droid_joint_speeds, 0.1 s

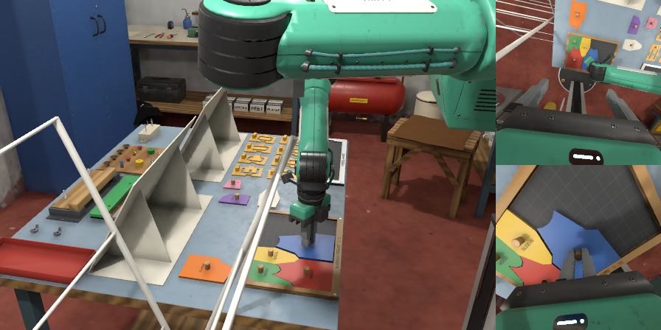R joints 56 19 -112 100 -131 68 -53, 370 -27 30, -1 0 -100, -52 -85 0, 14. L joints 92 29 -79 127 -82 98 -81, 397 65 472, 0 0 -100, 0 -100 0, 110. Torso joints 902. Base. Camera 311 961 735, 19 -87 -45, -98 -21 0

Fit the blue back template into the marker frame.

[-0.02, -0.04, 0.00, -0.03, -0.01, 0.00, 0.02, 1.00, 0.00, 0.00, 0.00, 0.00, 0.00, 0.00, 0.00, 0.00, 0.000, 0.000, 0.000, 0.00]
